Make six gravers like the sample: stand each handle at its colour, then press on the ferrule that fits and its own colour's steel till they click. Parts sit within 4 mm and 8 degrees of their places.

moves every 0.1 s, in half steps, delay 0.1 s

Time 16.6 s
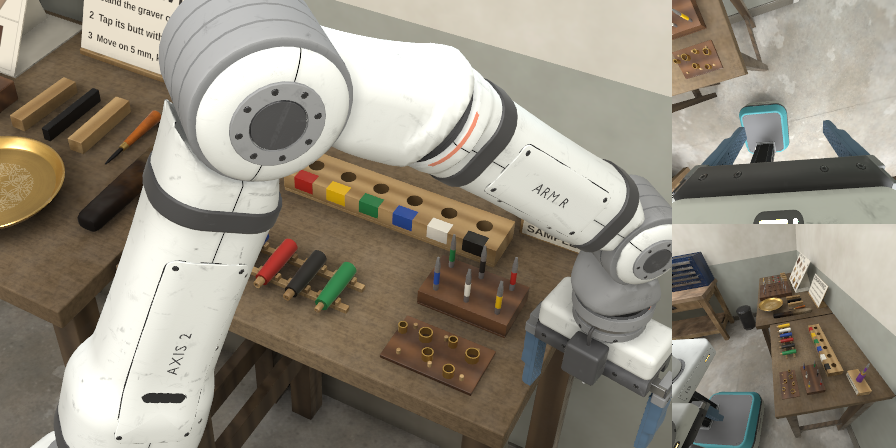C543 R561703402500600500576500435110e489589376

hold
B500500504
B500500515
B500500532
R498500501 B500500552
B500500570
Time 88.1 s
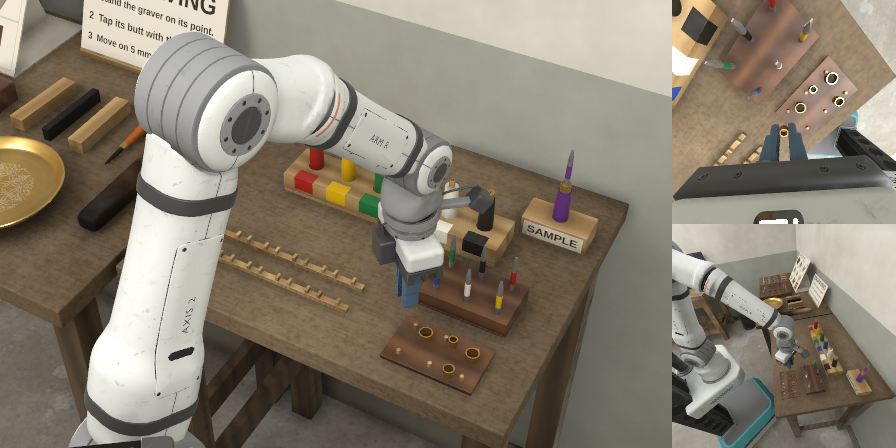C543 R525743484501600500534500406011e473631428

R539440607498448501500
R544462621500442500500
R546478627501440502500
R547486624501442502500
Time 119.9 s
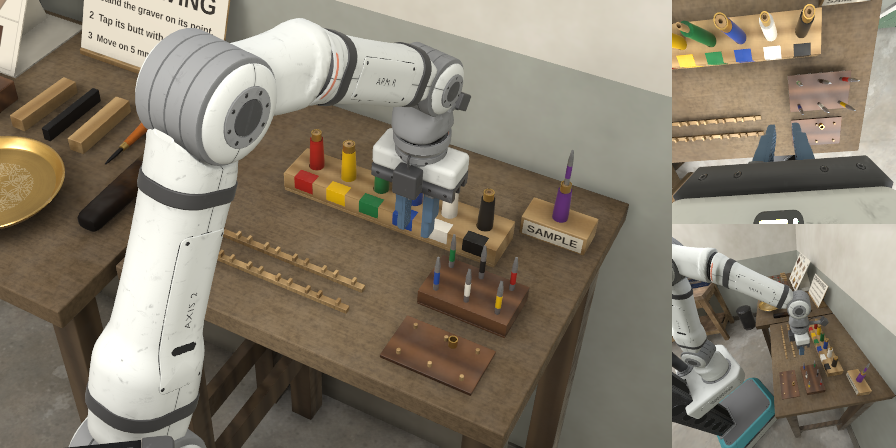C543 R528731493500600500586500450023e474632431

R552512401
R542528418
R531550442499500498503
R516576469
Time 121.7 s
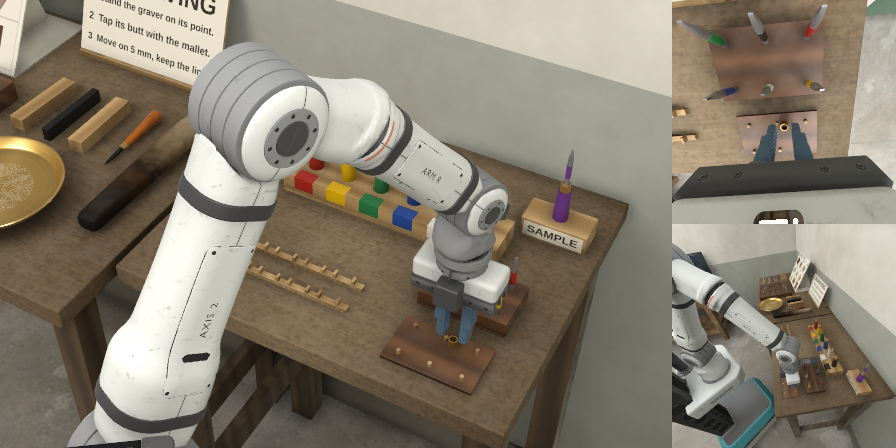C543 R539757472500600500587500450021e485635430

R500514500
hold
hold
R500500500500500500479
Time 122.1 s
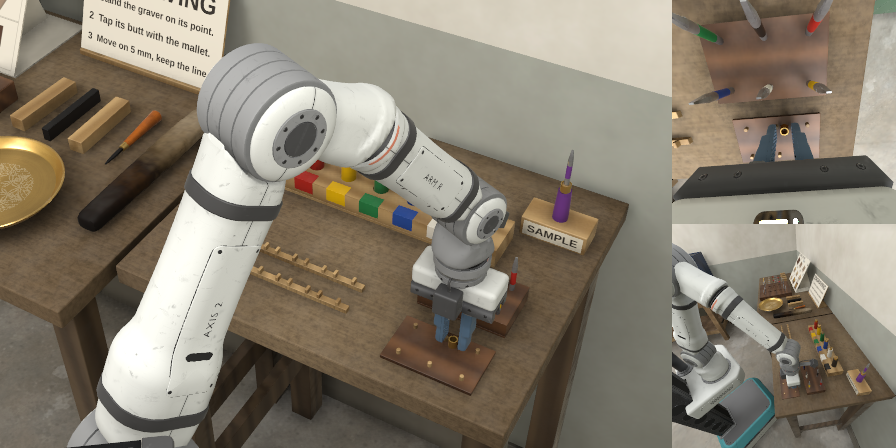C543 R539759472500600500587500450021e486636431

hold
hold
R502500499
R502498499
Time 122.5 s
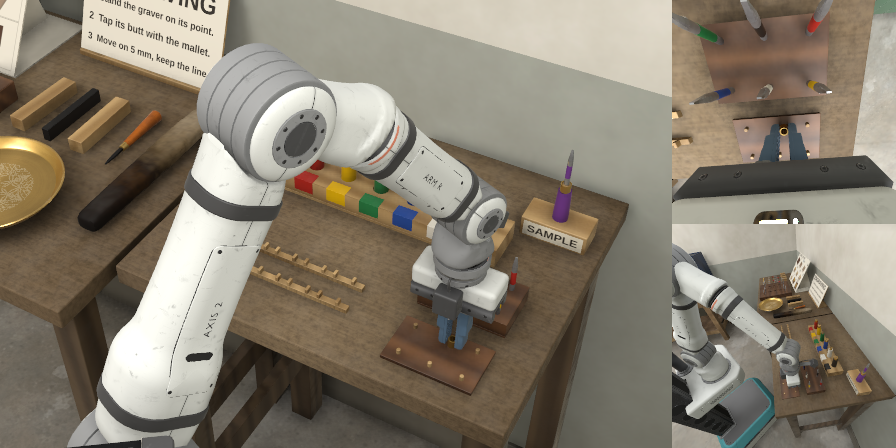C543 R539759472500600500587500450011e486636431

R500482500
R500462503
R494434512
R488416527
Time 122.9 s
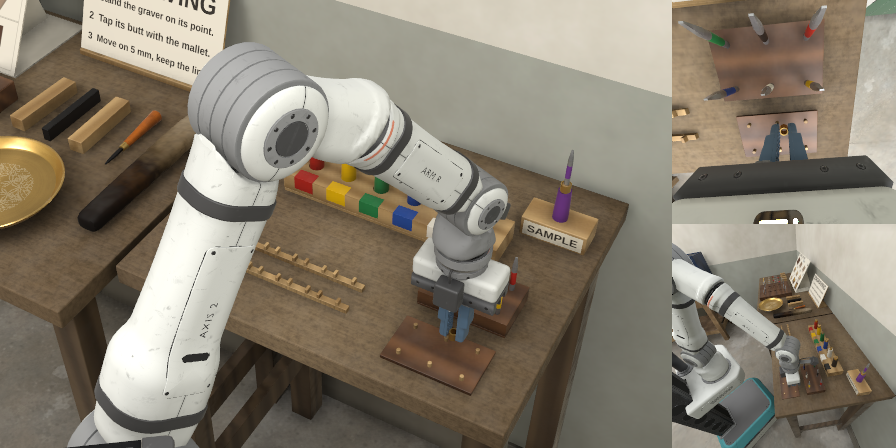C543 R539752473500600500587500450011e483634428

R478410553
R467420574
R461440592
R458456602
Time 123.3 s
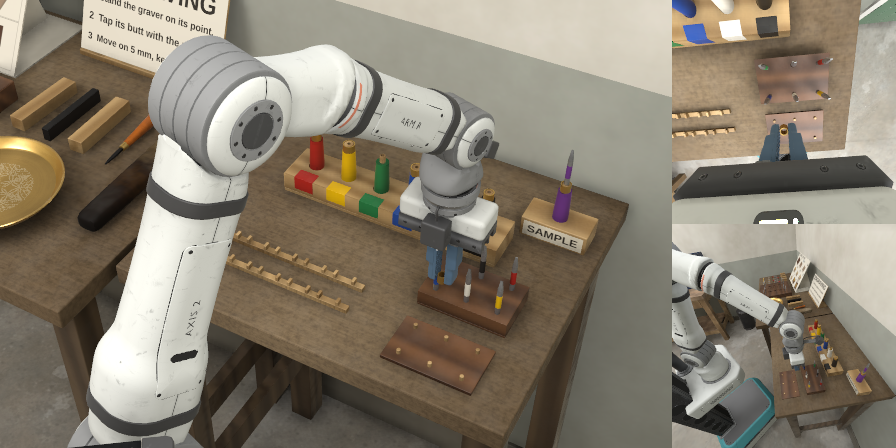C543 R533736487500600500587500450011e476631429

R456470606
R456476609
R454482610
R457484610
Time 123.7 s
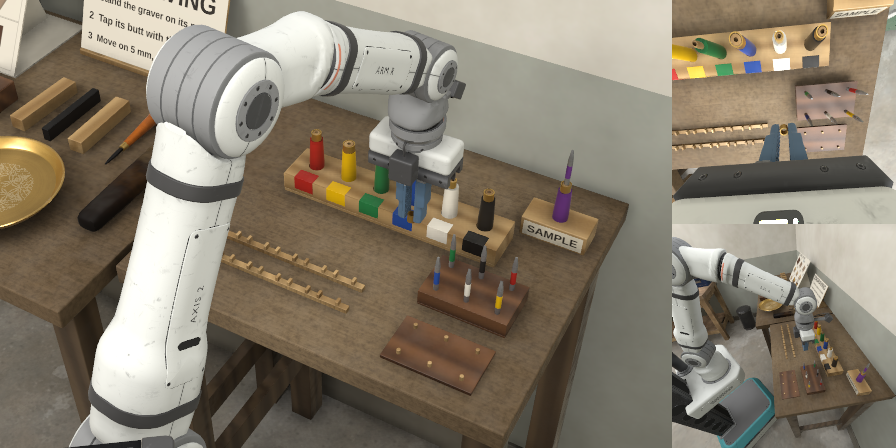C543 R524730508500600499586500450011e475635438

R461490612
R468496614
R478508611
R489516603
